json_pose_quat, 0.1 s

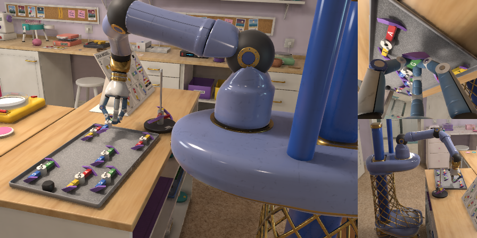R 514 -241 826, 2 30 -95, -100 7 0, 6, tips 0 -21 145, 5 3 145, -5 3 146. Base. Camera 84 736 1270, 17 -91 -38, -98 -20 4
{"arm": {"position": [0.514, -0.241, 0.826], "rotation": [0.110, -0.675, 0.723, 0.102], "gripper": 0.006, "thumb": [0.000, -0.021, 0.145], "index": [0.005, 0.003, 0.145], "middle": [-0.005, 0.003, 0.146]}, "base": [0.000, 0.000, 0.000]}

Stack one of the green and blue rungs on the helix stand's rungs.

{"arm": {"position": [0.511, -0.246, 0.838], "rotation": [0.110, -0.678, 0.720, 0.103], "gripper": 0.017, "thumb": [0.000, -0.001, 0.134], "index": [-0.022, -0.012, 0.122], "middle": [0.022, -0.012, 0.122]}}
